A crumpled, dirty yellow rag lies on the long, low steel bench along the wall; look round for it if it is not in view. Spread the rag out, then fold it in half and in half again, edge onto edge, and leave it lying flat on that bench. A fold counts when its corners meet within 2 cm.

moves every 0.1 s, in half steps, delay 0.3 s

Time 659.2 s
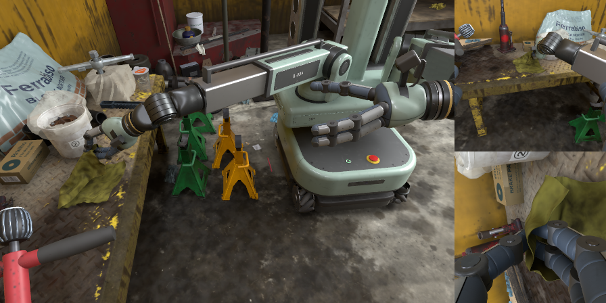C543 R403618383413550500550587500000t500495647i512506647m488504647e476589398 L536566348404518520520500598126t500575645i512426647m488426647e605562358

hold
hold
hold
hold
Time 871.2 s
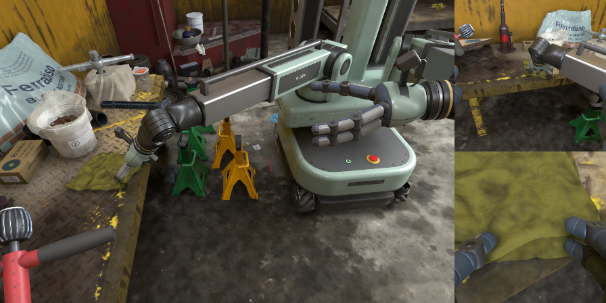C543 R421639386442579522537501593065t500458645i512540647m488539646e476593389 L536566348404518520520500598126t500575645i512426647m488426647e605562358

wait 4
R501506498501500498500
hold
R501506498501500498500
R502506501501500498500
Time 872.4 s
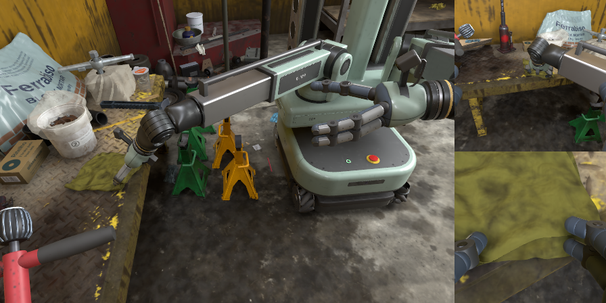C543 R421639386443579523537499593073t500450645i512540647m488539646e475593388 L536566348404518520520500598126t500575645i512426647m488426647e605562358

Rt500485498m500501500
Rt500483497
Rt500492499
R501504498t500501501
Rt500506502m500500501
hold
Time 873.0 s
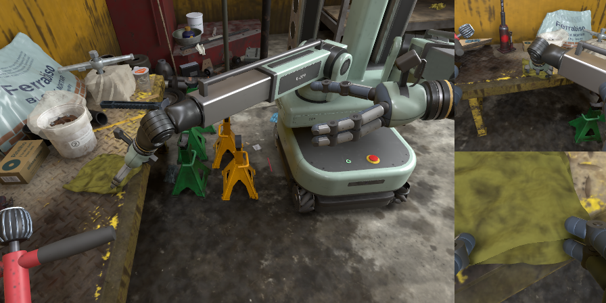C543 R421640386443579523537499593086t500436644i512540647m488539646e475593388 L536566348404518520520500598126t500575645i512426647m488426647e605562358

hold
hold
R502504501497500501500
R502502501491500504500
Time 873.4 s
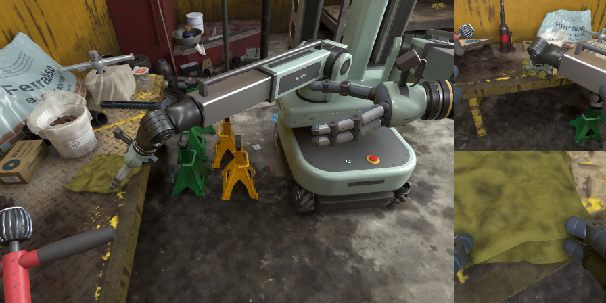C543 R421640386443579523537499593084t500438645i512540647m488539646e475593388 L536566348404518520520500598126t500575645i512426647m488426647e605562358

R502500501484500504500t500501500
R502500501484500504500
hold
hold
hold
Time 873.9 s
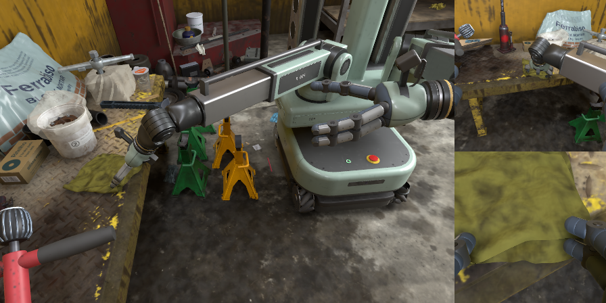C543 R421639386442579521537503593084t500439645i512540647m488540646e476593390 L536566348404518520520500598126t500575645i512426647m488426647e605562358

R502506501m500499500
R501506505500500500500
R502506508
R501504510
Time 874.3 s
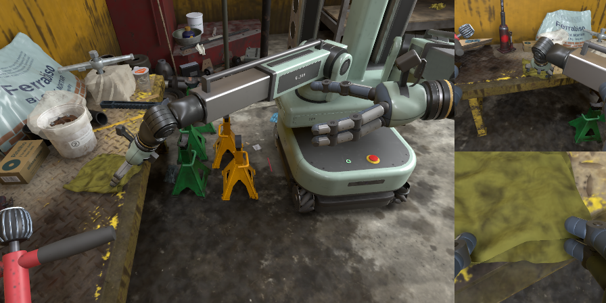C543 R421639386441579517536506593083t500440645i512540647m488540646e476592392 L536566348404518520520500598126t500575645i512426647m488426647e605562358

R502504508497500501500
hold
hold
hold
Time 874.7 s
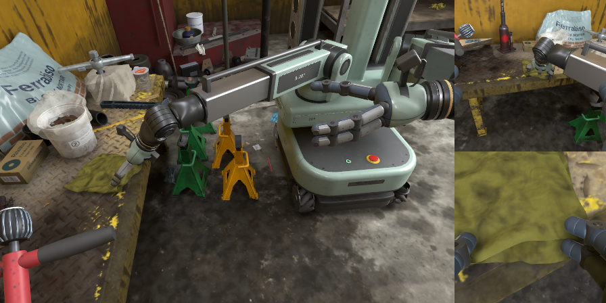C543 R421639387441579518536506593081t500440645i512540647m488536646e477593392 L536566348404518520520500598126t500575645i512426647m488426647e605562358

R499496497
R500486496
R501472494
R500460496
R501468498t500501500
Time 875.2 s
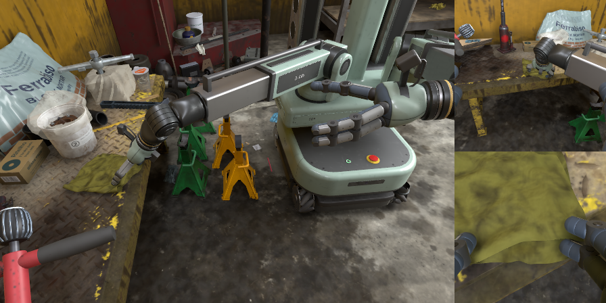C543 R422639388441579517536506593081t500440645i512540647m488536646e477593393 L536566348404518520520500598126t500575645i512426647m488426647e605562358

R500482500
hold
hold
hold
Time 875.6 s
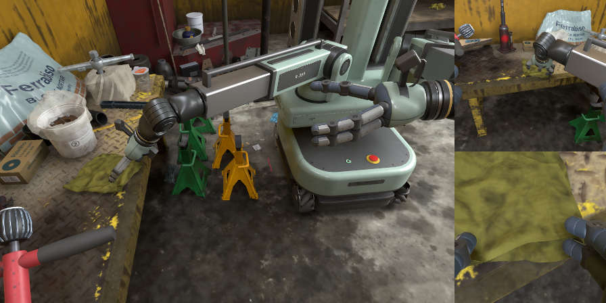C543 R421634387441579517536507593082t500440645i512540647m488539646e477589392 L536566348404518520520500598126t500575645i512426647m488426647e605562358

R502496501t500514501i500491500m500511500
Rt500527501i500489502m500516500
Rt500525500i500482497m500511501
Ri500482496m500507501
Ri500482495m500505501
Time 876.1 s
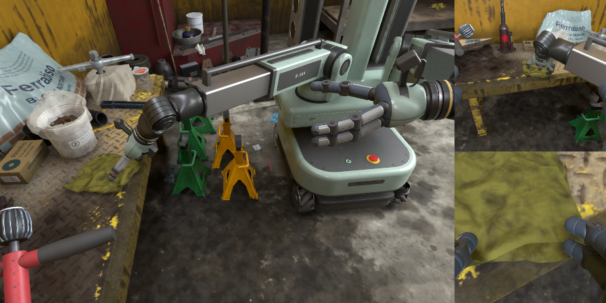C543 R421634387441579517536507593080t500443645i512539647m488540647e477588392 L536566348404518520520500598126t500575645i512426647m488426647e605562358

Ri500483494m500506501
Ri500483493m500506501
Ri500484492m500506500
Ri500485491m500506500
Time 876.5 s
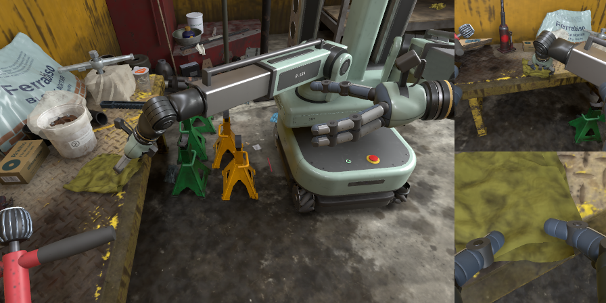C543 R422634387441579517536507593052t500467645i512518644m488554648e477588392 L536566348404518520520500598126t500575645i512426647m488426647e605562358

Ri500487492m500506500
Ri500490494m500506499
Rm500506499
Ri500497499m500506499
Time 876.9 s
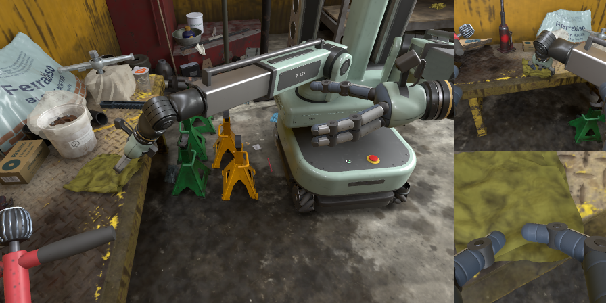C543 R422634387441579517536507593045t500468645i512499635m488561648e477588392 L536566348404518520520500598126t500575645i512426647m488426647e605562358

hold
Rm500505499
hold
hold
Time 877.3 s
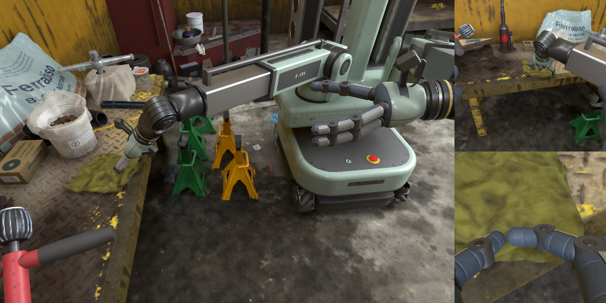C543 R422634387441579517536507593045t500468645i512489630m488570647e477588392 L536566348404518520520500598126t500575645i512426647m488426647e605562358

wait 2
R494500490495500488500
R489502480494500475500
R482502471490500466500
R481504468489500463500
R482504467488500461500
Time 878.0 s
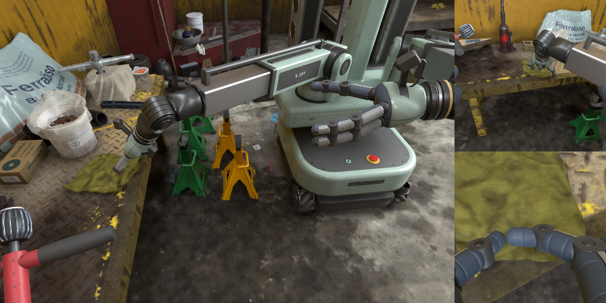C543 R421634386444581516536507593047t500468645i512489630m488573647e476588392 L536566348404518520520500598126t500575645i512426647m488426647e605562358

R485506470489500463500
R489512480492500474500
R495518488
R498522496
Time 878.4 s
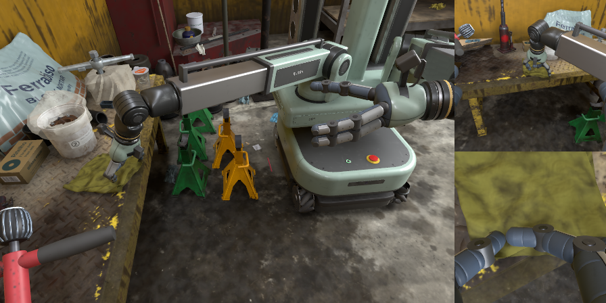C543 R418636381462592511538504592047t500468645i512489630m488573647e463583389 L536566348404518520520500598126t500575645i512426647m488426647e605562358

R500520500
R500514500
hold
hold
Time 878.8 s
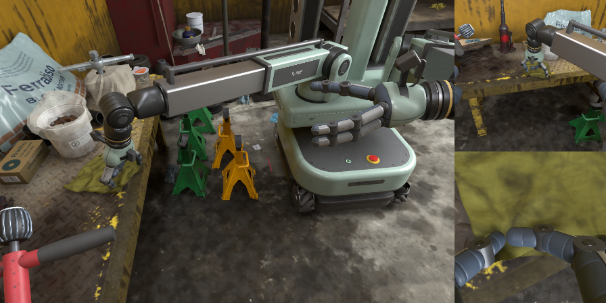C543 R417639379470595508538504592047t500468645i512489630m488573647e456583388 L536566348404518520520500598126t500575645i512426647m488426647e605562358

R502506501501500498500t500490500
Rt500478499
Rt500475499
Rt500474498
Rt500491499
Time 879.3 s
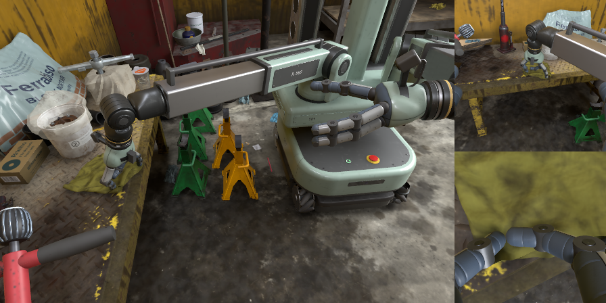C543 R417640379470595508538504592047t500467645i512489630m488574646e456585388 L536566348404518520520500598126t500575645i512426647m488426647e605562358

Rt500507501
Rt500514502
Rt500513502
Rt500520500
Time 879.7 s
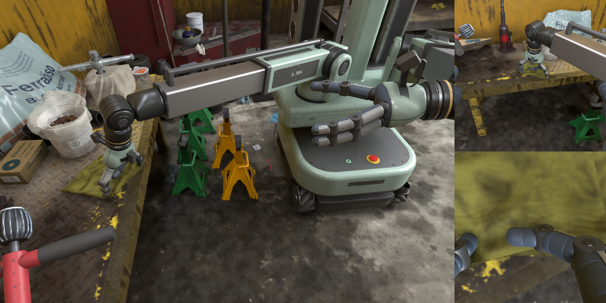C543 R418640379471595509538503592074t500440644i512489630m488575646e456585388 L536566348404518520520500598126t500575645i512426647m488426647e605562358

Rt500524499
R501504503t500524498
Rt500520497
Rt500511497
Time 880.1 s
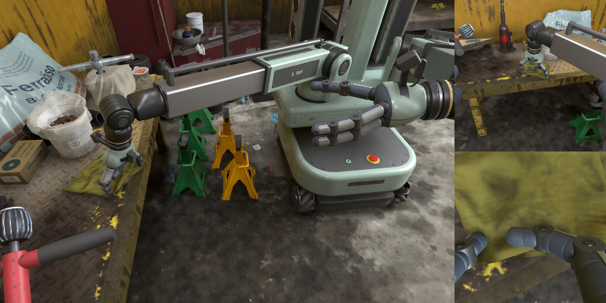C543 R418640378471595508538504592063t500452646i512489630m488575646e456585388 L536566348404518520520500598126t500575645i512426647m488426647e605562358

Rt500498499
Rt500482500
R500500500t500476502
R503492499t500471501
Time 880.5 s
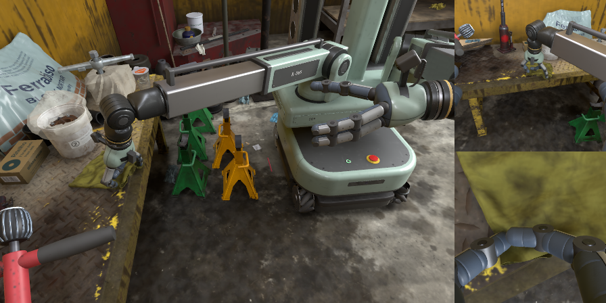C543 R418640378471595508538504592039t500476643i512489630m488575646e456585388 L536566348404518520520500598126t500575645i512426647m488426647e605562358

R504482500t500473499
R509462501t500485500
R511448502t500505502
R509456501t500514502
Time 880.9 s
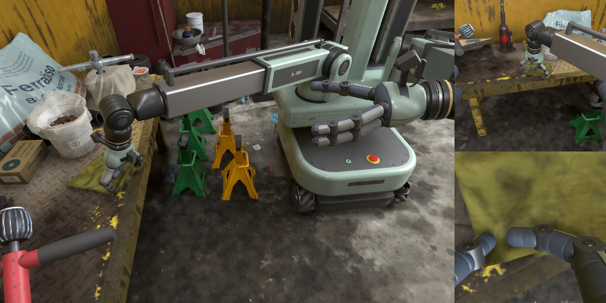C543 R418640379471595509538503592061t500454644i512489630m488575646e456585388 L536566348404518520520500598126t500575645i512426647m488426647e605562358

Rt500515502
Rt500509500
hold
R500496500
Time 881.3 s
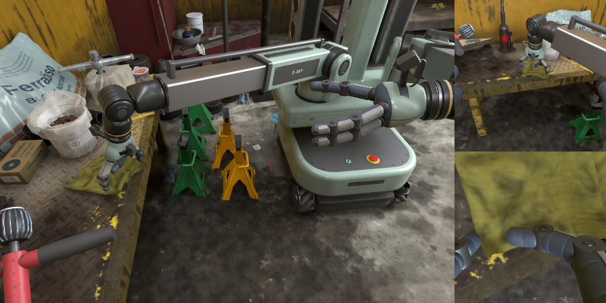C543 R419634379471595508538504592067t500447645i512489630m488574646e457579388 L536566348404518520520500598126t500575645i512426647m488426647e605562358

hold
hold
hold
R503488506501492505500t500485500i500544517m500487500
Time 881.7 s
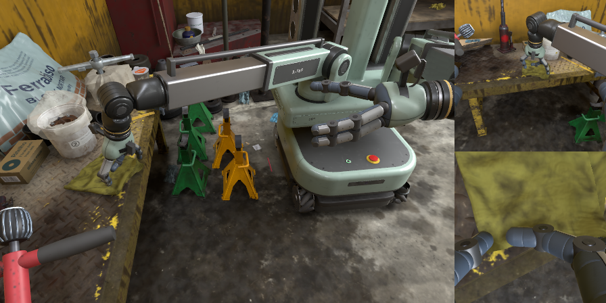C543 R419633379471595508538504592059t500456645i512489630m488574646e457578388 L536566348404518520520500598126t500575645i512426647m488426647e605562358

R507480511505484512500t500480500i500571517m500490500
R510470518507476516500m500492500
R513464521509470519500i500541501
R514460524510466522500i500518498
R515458525511464525500
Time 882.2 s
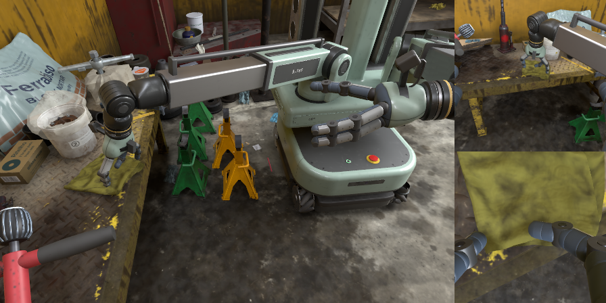C543 R419631380468594508535504594080t500445646i512521646m488564647e459578389 L536566348404518520520500598126t500575645i512426647m488426647e605562358

R514458527511464525500t500499500
R515458525511466525500
R512462523508470521500
R512468519508474518500
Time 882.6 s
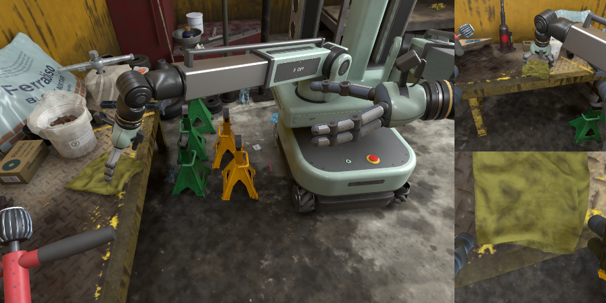C543 R421626383456589506516501599109t500437645i512562647m488563647e468576394 L536566348404518520520500598126t500575645i512426647m488426647e605562358

R506480513
R503488506503492506500
hold
hold
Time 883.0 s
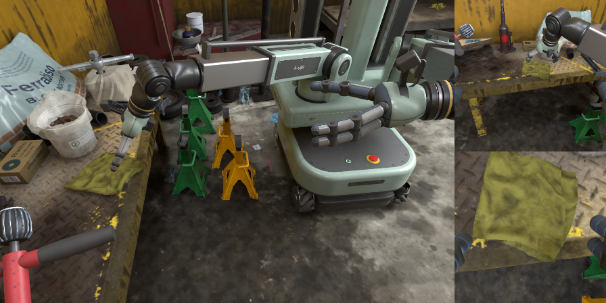C543 R423619387444583501498497600111t500435645i512563647m488563647e477574401 L536566348404518520520500598126t500575645i512426647m488426647e605562358

hold
R496502500498484503500t500507500i500495500m500494500
R488508500497468505500t500513500i500489500m500488500
R481516501497452505500t500512500i500489500m500488500
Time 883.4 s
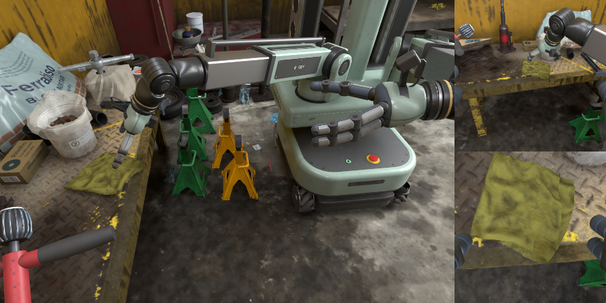C543 R423618388442581500495496600111t500435645i512563647m488563647e478574402 L536566348404518520520500598126t500575645i512426647m488426647e605562358

R475520499496442507500t500508500i500489500m500488500
R471524497496434507500t500504500i500489500m500488500
R467524497495428509500t500503500i500489500m500489500
R464524498494422510500t500505500i500496500m500495500
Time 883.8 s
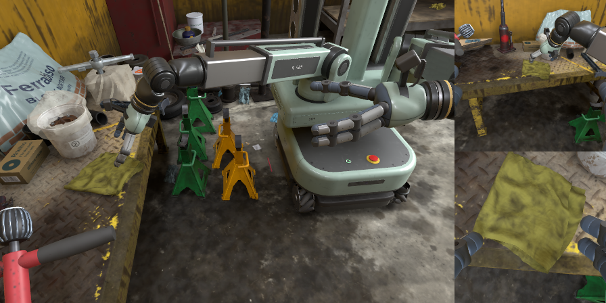C543 R421620387441580488476496597089t500447645i512553647m488552647e478576407 L536566348404518520520500598126t500575645i512426647m488426647e605562358

R463526497494418510500t500508500i500495500m500496500
R462526498494418510500t500509500
R463526497494420510500t500503500i500494499m500494499
R464524498494424510500t500501500i500498500m500499500
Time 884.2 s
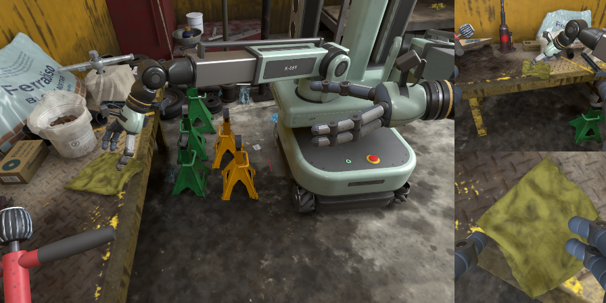C543 R415625386448577463439497579074t500452646i512543647m488542647e471581418 L536566348404518520520500598126t500575645i512426647m488426647e605562358

R467522497492430509500t500506500i500496500m500496500
R470518496493438508500t500502500i500501500m500501500
R474516497496448507500m500501500
R483518497497466505500t500499500
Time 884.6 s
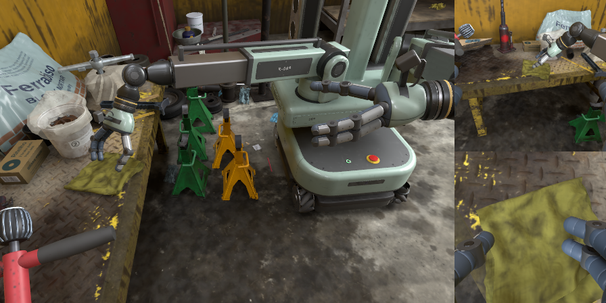C543 R409630385466573441410495544064t500457646i512539646m488538646e456587429 L536566348404518520520500598126t500575645i512426647m488426647e605562358

R493520500499482502500
R500520500
R503518499
R501512498
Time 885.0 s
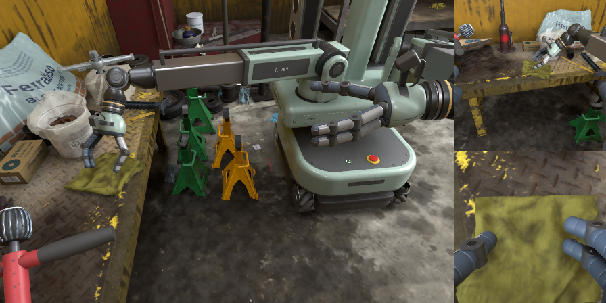C543 R406633384481571432402492519062t500460646i512539646m488539646e442591433 L536566348404518520520500598126t500575645i512426647m488426647e605562358

hold
hold
hold
R502504501
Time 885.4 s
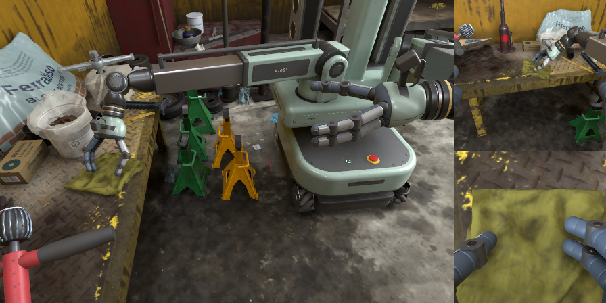C543 R406636384483571431402493517063t500460646i512540646m488539646e440594433 L536566348404518520520500598126t500575645i512426647m488426647e605562358

R502508501
R502512501
R500510500
hold
hold
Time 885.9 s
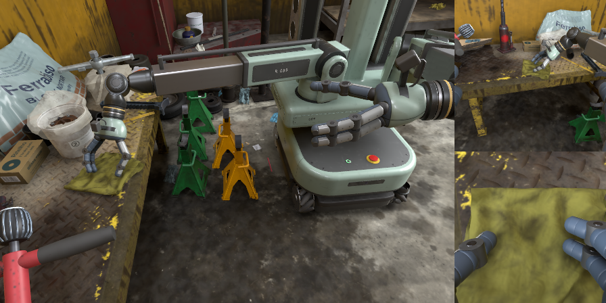C543 R406637384483571431402493517063t500460646i512540646m488539646e440595433 L536566348404518520520500598126t500575645i512426647m488426647e605562358

R503504499501500503500
R504504500501502505500m500501501
R507504509502510504500
R509504517502518501500m500501501
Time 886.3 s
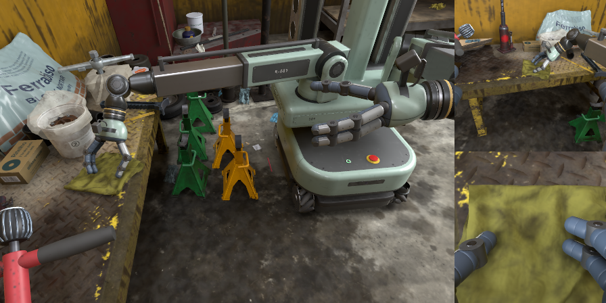C543 R406638384482570431402492517062t500460646i512540646m488539646e440596433 L536566348404518520520500598126t500575645i512426647m488426647e605562358

R510504522502526501500
R511504525502528501500
R511504520502532501500t500499500
R509504517502536501500
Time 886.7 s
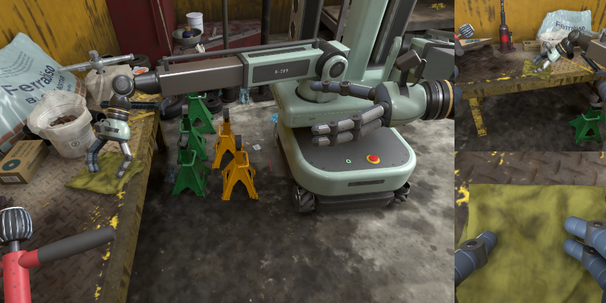C543 R406639386477570433403490523063t500460645i512540646m488540647e444597433 L536566348404518520520500598126t500575645i512426647m488426647e605562358

R508504514502540501500
R506504513502540501500t500499500m500499499
R507504511502540501500
R506504510502540501500
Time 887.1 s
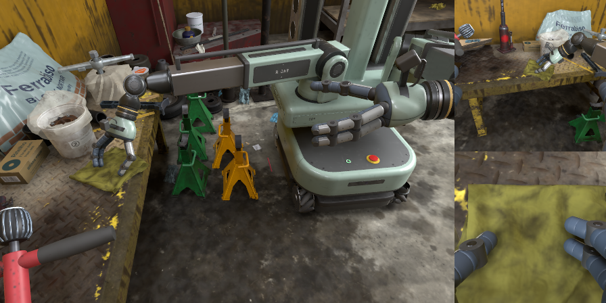C543 R407639389464570438409490541063t500460645i512540646m488540647e452597434 L536566348404518520520500598126t500575645i512426647m488426647e605562358

R503504506502542501500
R503504502502544501500
R503504499502546501500
R503504499502548501500t500502501
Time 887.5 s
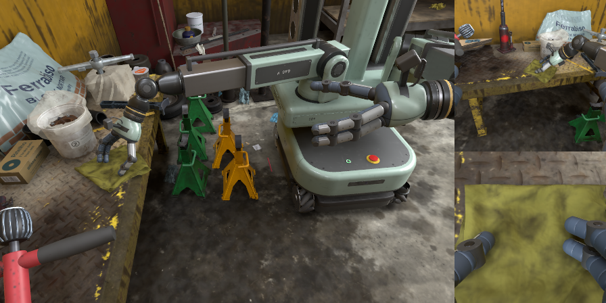C543 R408639391452571448421490561065t500458645i512540646m488539646e460597432 L536566348404518520520500598126t500575645i512426647m488426647e605562358

R501504498502548501500m500500501
R501504498502546501500
R501504498503546499500
R502504497503544499500
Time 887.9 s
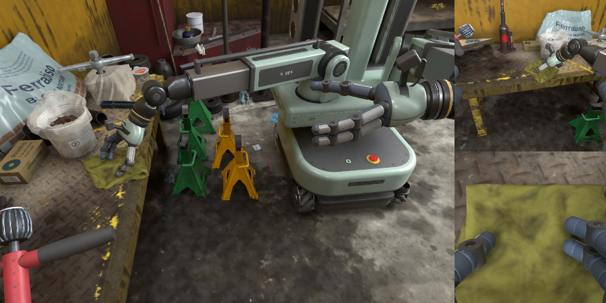C543 R409639391440571462439491579064t500459645i512540646m488539646e467597426 L536566348404518520520500598126t500575645i512426647m488426647e605562358

R501504498502532501500
hold
R500504500502508501500
hold
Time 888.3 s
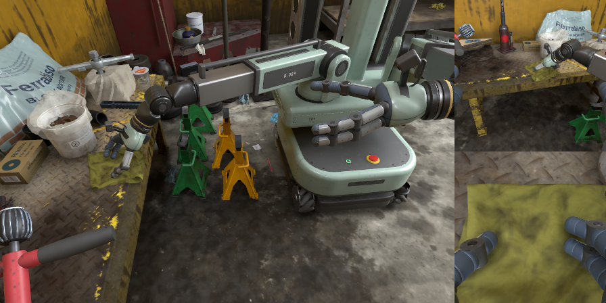C543 R409639391433571478460490591062t500460646i512540646m488540647e471596418 L536566348404518520520500598126t500575645i512426647m488426647e605562358

Rt500499500
hold
R500504500503510499500
R500504500503524499500m500499499
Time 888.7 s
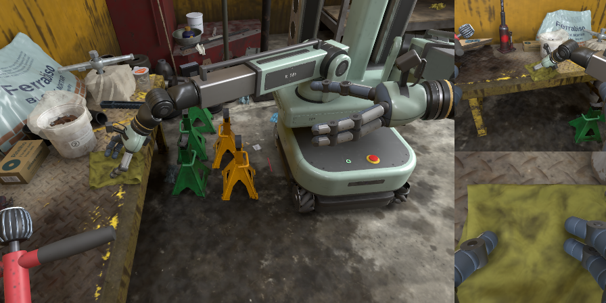C543 R409639391432571482465490593062t500460646i512540646m488540647e472597415 L536566348404518520520500598126t500575645i512426647m488426647e605562358

R500504500503536499500t500499500
R500504500502542501500
R500504500502546501500t500499500
R500504500502546501500m500501500
R500502500503548499500
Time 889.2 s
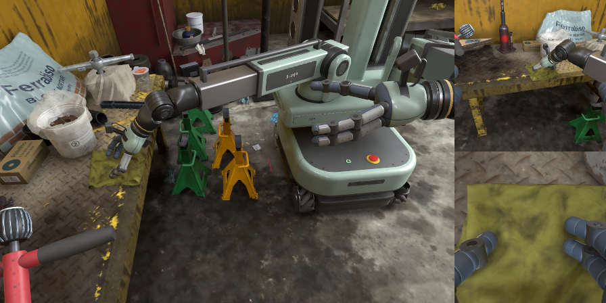C543 R409639392431571489474490596062t500460645i512540646m488539646e473596411 L536566348404518520520500598126t500575645i512426647m488426647e605562358

R500502500503548499500
R500502500503546499500m500500501
R501502503503542499500
R502502504503540499500
